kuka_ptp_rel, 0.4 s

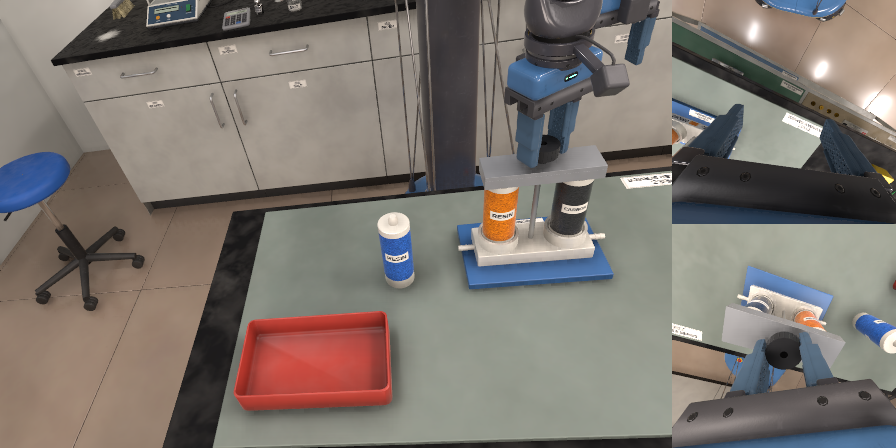R joints 0 46 54 0 -101 168, 687 -218 206, 0 0 -100, 21 -98 0, 38. L joints -27 26 89 0 -115 27, 519 -12 196, 0 0 -100, 0 100 0, 94. Torso joints 816. Camera 1149 -540 594, -74 7 -67, 24 96 -17

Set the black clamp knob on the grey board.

R: PTP_REL {A1 -0.02, A2 -0.17, A3 1.16, A4 -0.05, A5 -0.94, A6 -20.04}
R: GRIP(0.0)
L: PTP_REL {A1 -0.05, A2 -0.15, A3 0.32, A4 -0.02, A5 -0.11, A6 0.04}
